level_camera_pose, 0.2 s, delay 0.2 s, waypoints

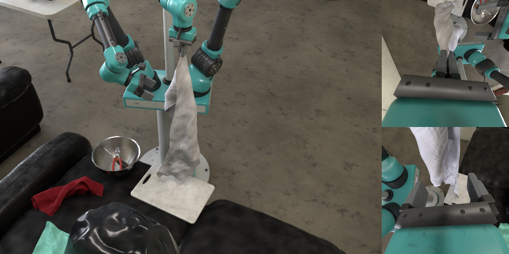R -161 951 1243, 84 54 1, 2 -2 -100, 86. L -23 750 1229, 0 100 0, -93 0 37, 2. Camera 2057, 1 69 73, 100 -1 0
R460738561584554501502498400086 L494688557500600500407500537002

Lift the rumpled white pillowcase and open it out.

R471746570583548472469500405086 L494688557500600500407500537000
